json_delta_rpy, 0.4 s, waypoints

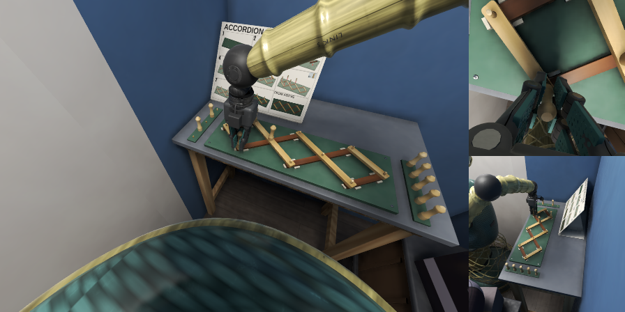R 470 206 39, 0 0 -100, 6 -100 0, 14. Base. Camera 118 36 434, 56 30 -77, 47 -88 0

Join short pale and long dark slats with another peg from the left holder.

{"arm": {"position": {"x": 0.0, "y": -0.2, "z": -0.1}, "grip": 0.28}, "base": {"forward": -0.1, "left": 0.0, "turn_left": 0.0}}
